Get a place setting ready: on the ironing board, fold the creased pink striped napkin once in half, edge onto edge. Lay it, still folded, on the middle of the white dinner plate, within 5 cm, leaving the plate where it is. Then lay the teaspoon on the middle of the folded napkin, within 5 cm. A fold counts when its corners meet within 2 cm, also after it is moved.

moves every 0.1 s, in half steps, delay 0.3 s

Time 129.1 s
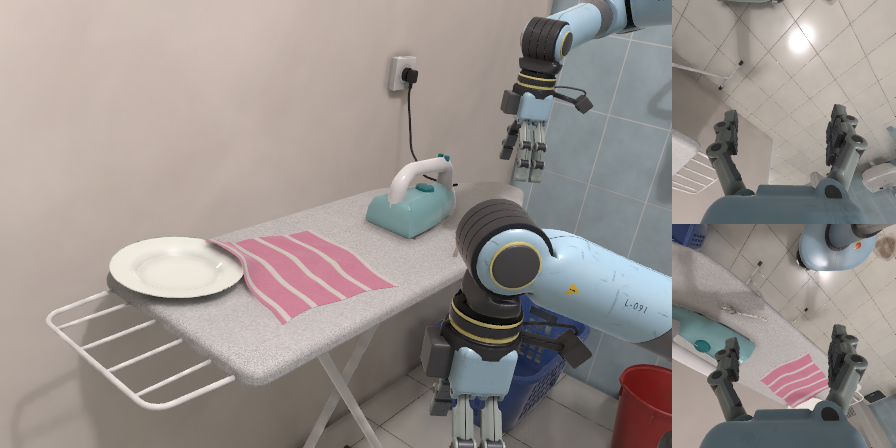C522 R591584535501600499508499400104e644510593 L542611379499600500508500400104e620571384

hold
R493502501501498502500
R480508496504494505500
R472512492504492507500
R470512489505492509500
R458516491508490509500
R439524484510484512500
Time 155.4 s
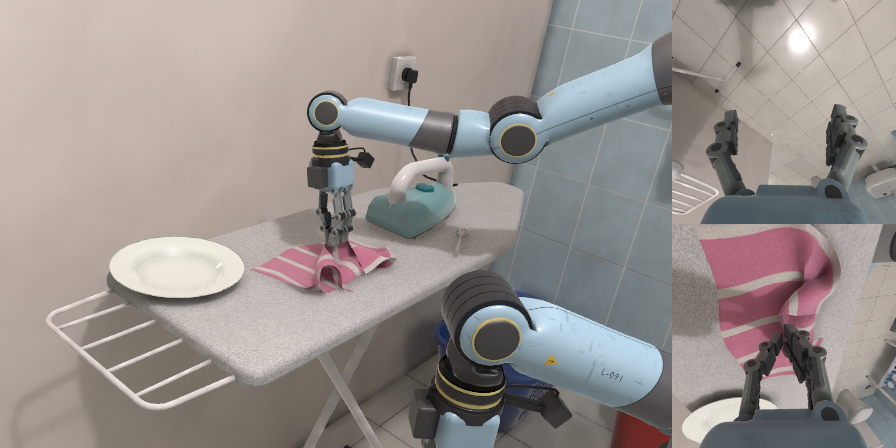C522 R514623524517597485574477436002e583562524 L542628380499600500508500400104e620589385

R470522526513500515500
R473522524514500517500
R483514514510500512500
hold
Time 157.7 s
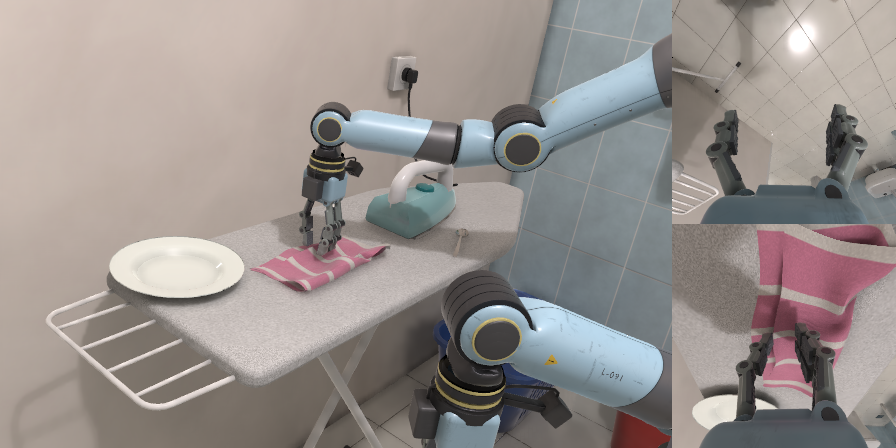C522 R506629531500600500583500444030e584565523 L542628380499600500508500400104e620589385

hold
R500498500
hold
hold
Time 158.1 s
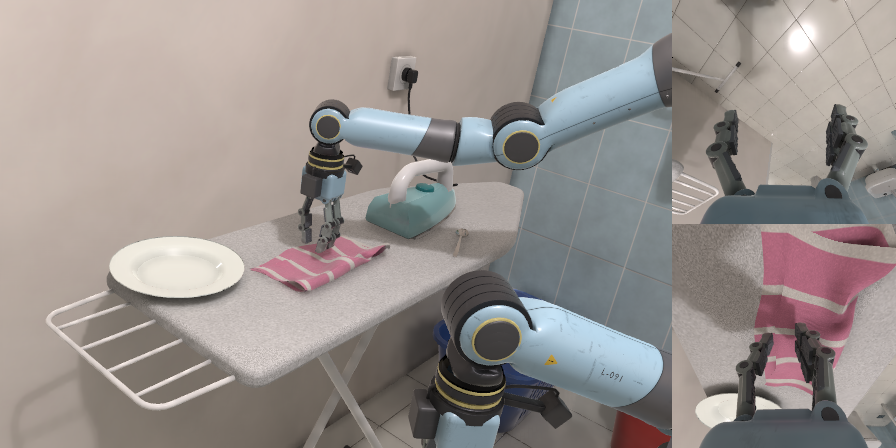C522 R505629531500600500583500444030e584564523 L542628380499600500508500400104e620589385

R500480500
R498460501500500500508
R499444496501500504500
R502442487505500506524
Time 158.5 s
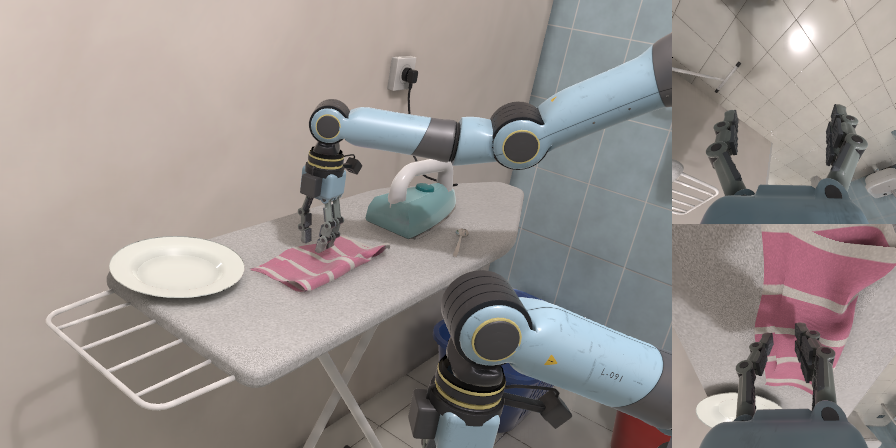C522 R505628531500600500583500444030e584564523 L542628380499600500508500400104e620589385

R505436475508498509500
R507430468510500512516
R507436468510500512500
R506450473508500509500
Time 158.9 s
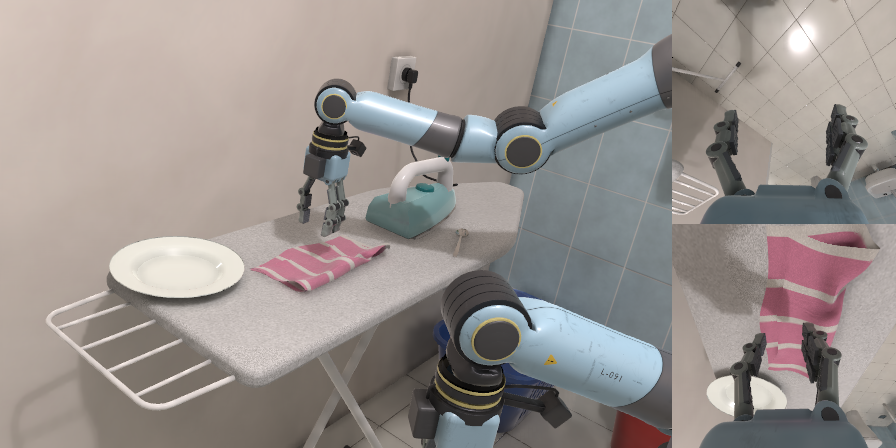C522 R505616529496600503583505445054e586567522 L542628380499600500508500400104e620589385

R504472486
R500490494501500502500
L500500500
hold
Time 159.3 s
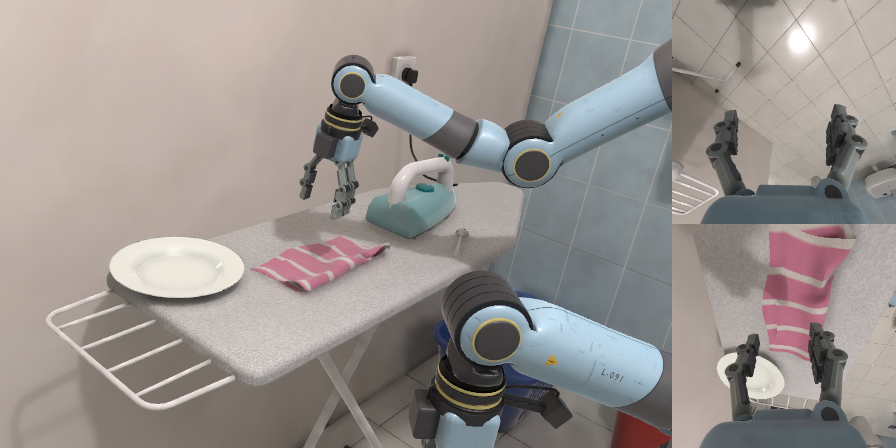C522 R506606524489599509582514445064e589571519 L542628379499600500508500400104e620589385

R503498500
hold
hold
R500500500495544504478
R500498500491590508500
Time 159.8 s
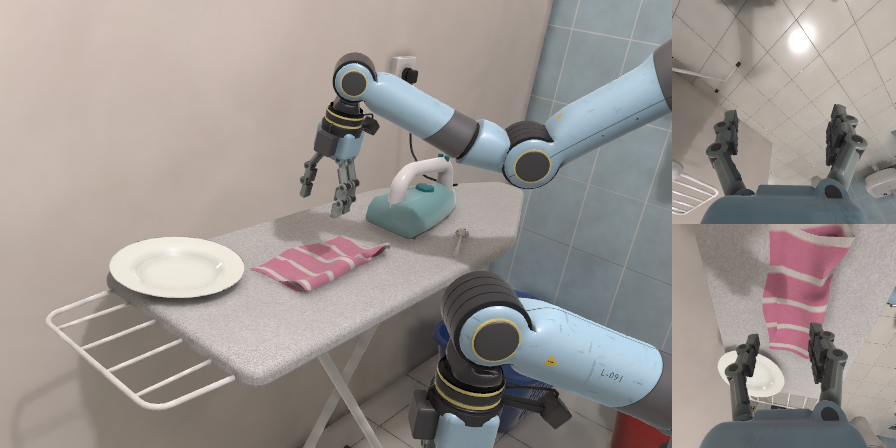C522 R506606524489599509582514445064e589571519 L542628379499600500508500400104e620589384

R500498500488616510500
R500498500488618510500
R500500500486618512500
R500500500486616512500
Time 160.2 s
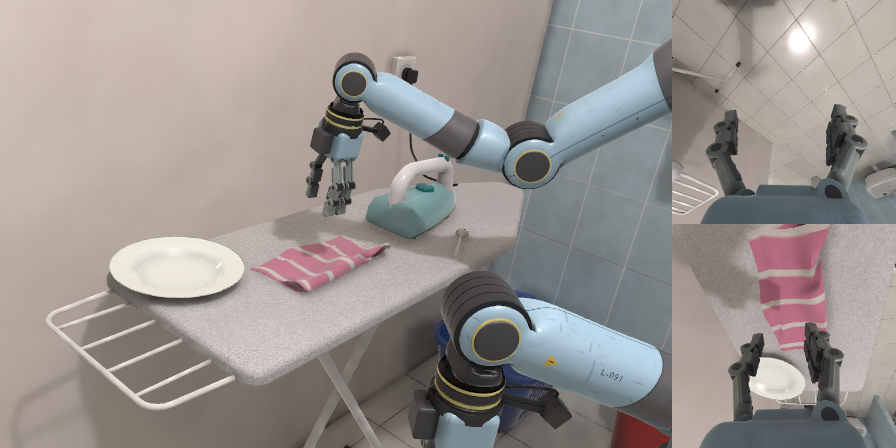C522 R506606524489599509547513412042e589571519 L542628379499600500508500400104e620589384

R503500500486616512500
R503498500487618509500
R502498499487618509500
R500498500486618512500
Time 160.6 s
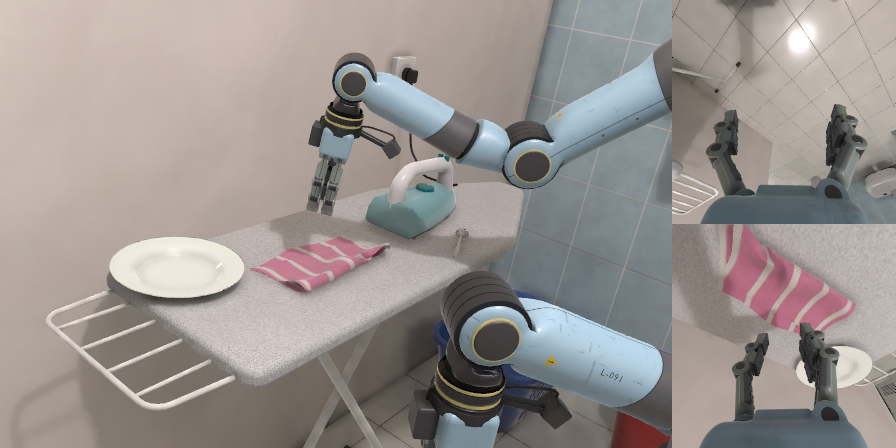C522 R506606524489599509459504409042e589571519 L542628379499600500508500400104e620589384

R500500500486616512500
R501500502486616512500
R500498500488618510500
R502498499488618510500
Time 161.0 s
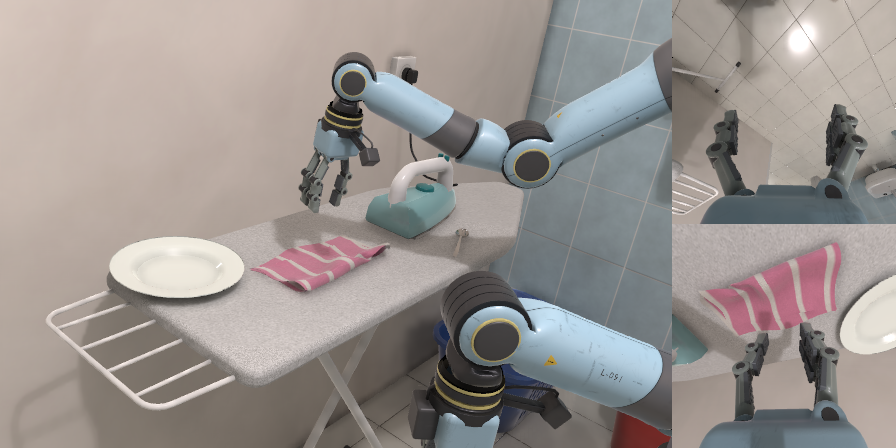C522 R506606524489599509409494458042e589571519 L542628379499600500508500400104e620589384

R502498499488618510500
R503500500488610510500
R501500502492572507500
R500500500495530504500
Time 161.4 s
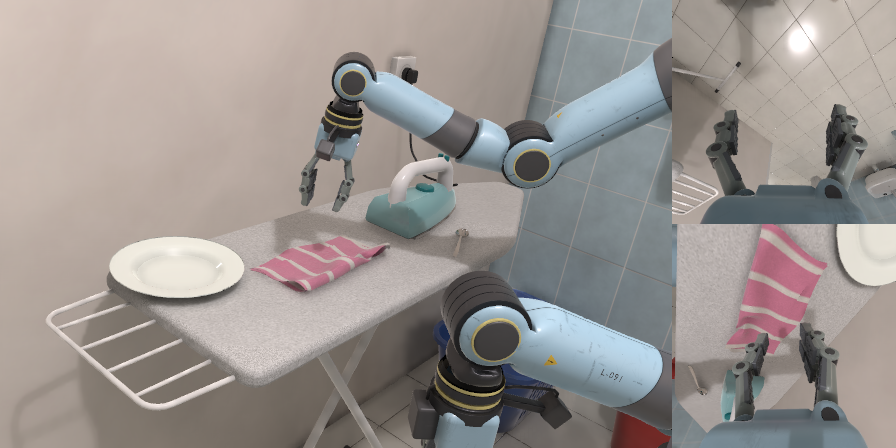C522 R506606524490599509408487537042e588571518 L542628379499600500508500400104e620589384

hold
hold
hold
R533506498498500501490
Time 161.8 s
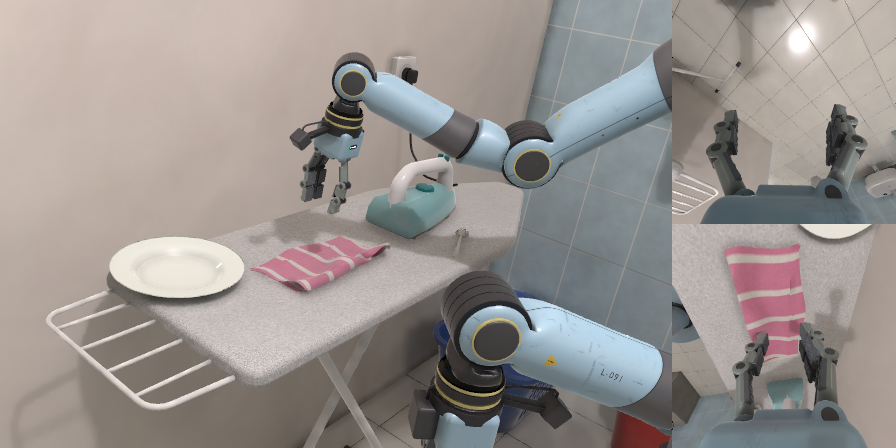C522 R506606524489599509425486565042e589571519 L542628379499600500508500400104e620589384

R567514495496500501476
R600522493496498501500
R610522492494498502471
R614530494494498502500
R610536495493498501490
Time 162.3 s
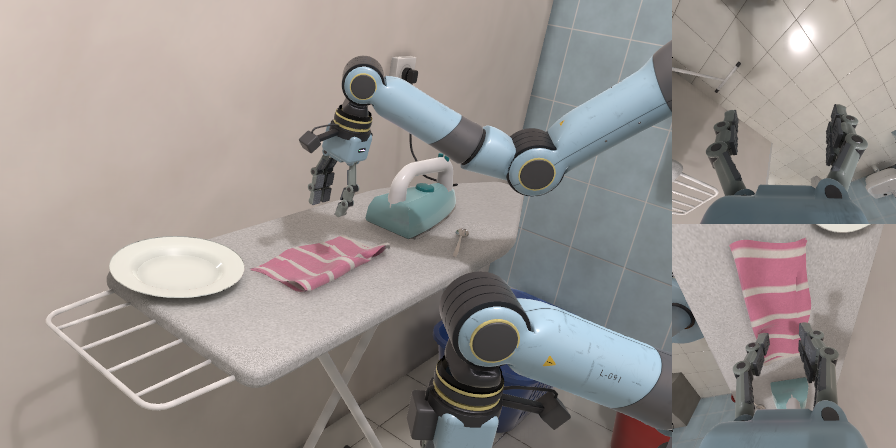C522 R514607523488599507425487565030e598579522 L542628379500600500508500400104e620589384

R594550501
R575560507496500495500
R555570511498500494500
R540572516498500494500
